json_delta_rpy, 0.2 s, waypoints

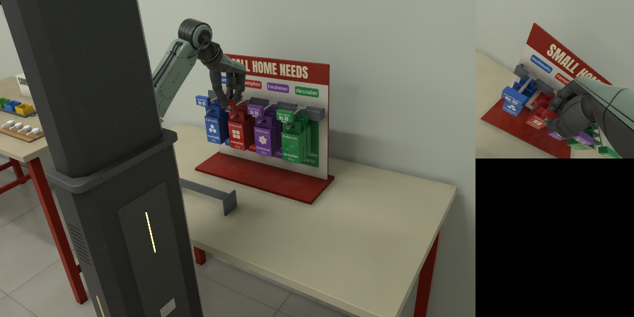R -3 -495 1051, 1 0 -100, -1 -100 0, 8, tips 19 42 148, 31 69 149, 8 70 149, -13 52 67. Base. Camera -842 442 1522, 58 -66 -47, -78 -62 -9

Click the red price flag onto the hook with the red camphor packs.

{"arm": {"position": {"x": 0.9, "y": 0.9, "z": -2.1}, "rotation": {"roll": -0.1, "pitch": 0.0, "yaw": 0.0}, "grip": 0.00, "thumb": {"thumb_x": 3.4, "thumb_y": 21.0, "thumb_z": -7.1}, "index": {"index_x": -2.8, "index_y": -11.1, "index_z": -3.7}, "middle": {"middle_x": -0.6, "middle_y": -9.6, "middle_z": -3.9}, "ring": {"ring_x": 0.0, "ring_y": 0.0, "ring_z": -0.1}}}
